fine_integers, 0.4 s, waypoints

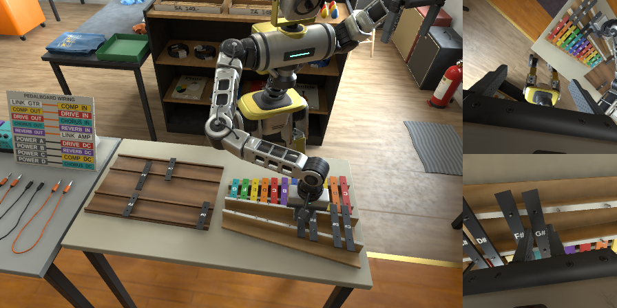R 530 -168 70, 0 0 -100, -47 -88 0, 25. L 385 122 537, 0 0 -100, 0 -100 0, 110. Base. Camera 944 -542 852, -67 24 -70, 34 94 0
52953,-16758,7015,30477,-7609,-48,2516,38504,12217,53674,31405,23,-3,11000,0,0,0

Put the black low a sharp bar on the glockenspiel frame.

51442,-18631,10045,30489,-7624,-45,2539,38450,12163,53708,31407,14,5,11000,-12,-10,-7
